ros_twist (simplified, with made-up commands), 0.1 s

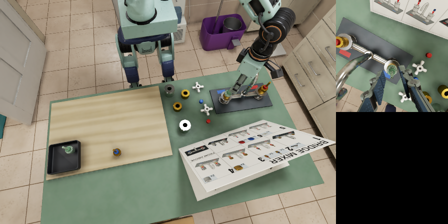R 495 322 1039, 1 1 -100, 66 -75 0, 33. Base. Camera 804 -32 1639, -39 8 -92, 20 98 1

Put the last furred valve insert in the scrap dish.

twist: {linear: {x: -0.019, y: -0.003, z: -0.003}, angular: {x: 0.00, y: 0.00, z: 0.00}}
gripper: {position: 0.033}
cmd_vel: {linear: {x: 0.000, y: 0.000}, angular: {z: 0.00}}
